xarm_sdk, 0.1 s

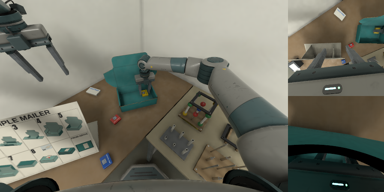R 670 -26 25, 0 0 -100, 25 -97 0, 57. L 488 359 352, 0 0 -100, 40 -92 0, 84. Base. Head -2 50. Camera 133 -1 624, 64 -2 -77, -4 -100 0
right.set_servo_cartesian([669.7, -25.8, 24.6, 179.8, 0.2, 14.4])
right.set_gripper_position(375)
left.set_servo_cartesian([487.9, 359.1, 352.0, 179.9, 0.0, 23.6])
left.set_gripper_position(558)
base.move(0.0, 0.0, 0.0)
head.move(-2.0, 50.0)

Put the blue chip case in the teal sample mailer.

right.set_servo_cartesian([664.0, -22.7, 70.5, 179.9, 0.1, 14.4])
left.set_servo_cartesian([487.7, 359.2, 352.1, 179.9, -0.1, 23.6])
